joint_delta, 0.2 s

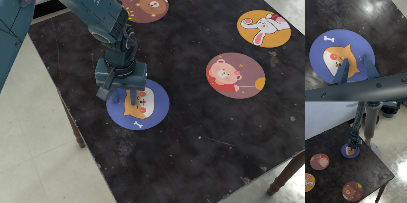R joints 10 54 103 0 24 -19, 459 -79 760, 0 0 -100, -17 99 0, 36. Camera 16 -276 1458, 54 15 -83, 29 -96 1

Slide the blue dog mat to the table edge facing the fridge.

R488500508499493512501
